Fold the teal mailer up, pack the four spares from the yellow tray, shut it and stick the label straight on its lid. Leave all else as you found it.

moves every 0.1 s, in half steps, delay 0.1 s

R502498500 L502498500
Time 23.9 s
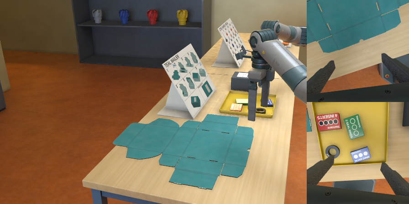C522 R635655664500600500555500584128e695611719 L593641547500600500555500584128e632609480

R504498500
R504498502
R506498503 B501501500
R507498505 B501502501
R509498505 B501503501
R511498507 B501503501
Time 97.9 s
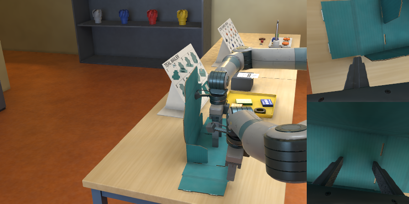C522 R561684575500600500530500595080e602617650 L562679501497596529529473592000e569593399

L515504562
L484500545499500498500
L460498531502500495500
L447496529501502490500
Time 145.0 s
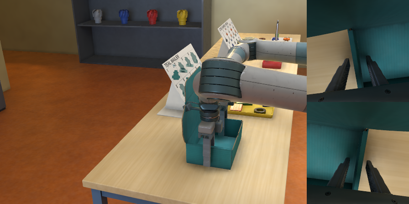C522 R569678588500600500536500593045e612607661 L546678531500600500536500593044e545573455

R502410499 L499414503e516454491
R502410499 L502412499
R502420499 L504422498
R503440501 L505440497
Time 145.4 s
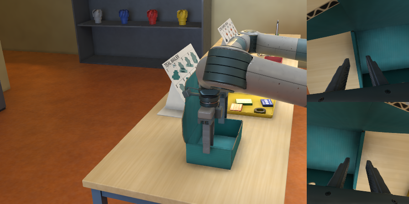C522 R569663588500600500536500593045e612598661 L546664531499600500536500593044e548565452

R503458501 L504456498
R500476500 L502474499
hold
R502496499 L503496501
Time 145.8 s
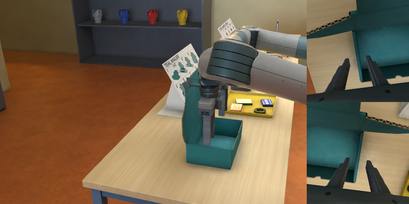C522 R569658588500600500536500593045e612595661 L546658531500600500536500593044e549562451

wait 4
R503500501
L503498501
hold
R503498501
hold
hold
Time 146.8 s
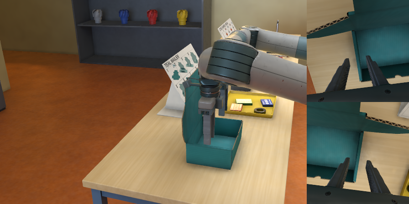C522 R569658588500600500536500593045e612595661 L547658531500600500536500593044e549562451

R509496513500506500506 L499484498500504500500
R518494529500516500507e524494523 L497466495500510500503
R531492549500528500500 L495440491500518500500
R540490562500536500505 L494422489500524500496
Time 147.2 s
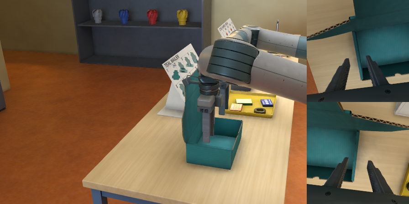C522 R571657592500600500543500590052e615594664 L546654531500600500540500591047e550560450

R545490571500542500500 L493416488500528500500
R544490574500544500504 L490416485499530498492e522476481
R541494576500544500500e573498551 L488426486499532498500
R541500576500544500500 L486438487499534498500
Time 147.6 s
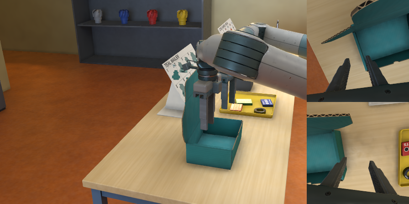C522 R578656605500600500565500576061e628594674 L544640528500600500556500583039e554556445

R536504571500544500500 L482452492500538500500
R533510566500544500504 L478466496500540500500
R530514559502544499500 L475476500499542498500
R527516554502544499503 L475480500499542498500
